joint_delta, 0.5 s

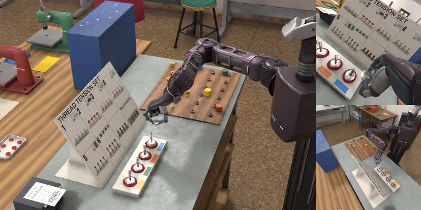R joints 89 60 -89 119 53 -79 94, 517 -210 101, 9 18 -98, 89 -46 -1, 18, tips 15 17 91, 14 59 92, 6 38 53, -8 37 47, -18 35 43. Torso joints 606. Base. Camera 834 1130 1127, -19 -80 -57, -97 25 -2

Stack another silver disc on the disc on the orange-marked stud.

R480324511337490541443485t501513495i503485493m500500500r500500500l500500500
